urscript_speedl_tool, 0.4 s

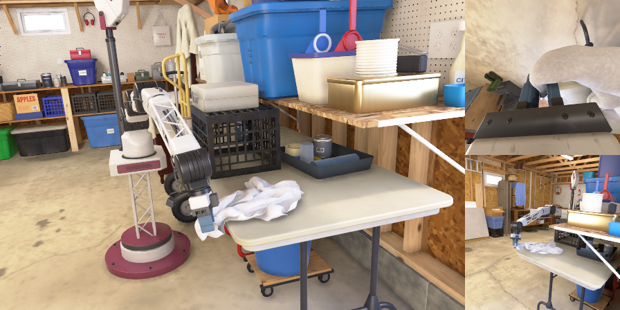R -101 496 997, 18 97 -17, 8 15 98, 17. Camera 1270, -2 27 96, 100 6 0

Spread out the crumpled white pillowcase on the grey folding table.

speedl(in_tool([0.009, -0.004, 0.023, 0.02, -0.01, 0.00]), a=5)
rq_move(232)
